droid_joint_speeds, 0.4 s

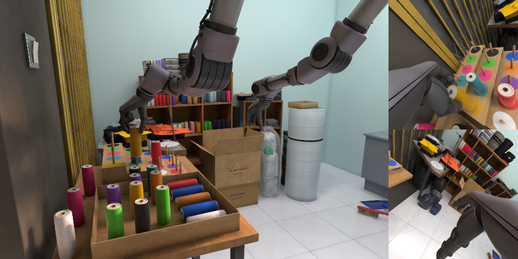R joints 27 -14 48 -22 -40 15, 624 -130 184, 0 0 -100, 100 0 0, 96, tips 15 -12 123, 26 105 124, 5 106 125, -16 106 122, -40 102 103. L joints 15 10 72 -21 -65 58, 538 431 228, 0 0 -100, -60 -80 0, 32, tips 15 -22 124, 22 -69 125, 5 -69 125, -12 -43 55, -28 -40 51. Torso joints 732. Base. Camera -416 502 420, 93 -30 -20, -31 -95 -2

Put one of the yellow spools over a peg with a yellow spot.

[0.00, 0.00, 0.00, 0.00, 0.00, 0.00, 0.00, 0.000, 0.000, 0.000, 0.000, 0.000, 0.000, 0.000, 0.000, 0.000, 0.000, 0.000, 0.000, 0.000, 0.000, 0.000, 0.05, -0.04, -0.43, -0.12, 0.35, 0.18, 0.82, 0.000, 0.000, 0.000, 0.000, 0.000, 0.000, 0.000, 0.000, 0.000, 0.000, 0.000, 0.000, 0.000, 0.000, 0.000, 0.000, 0.000, 0.000, 0.000]
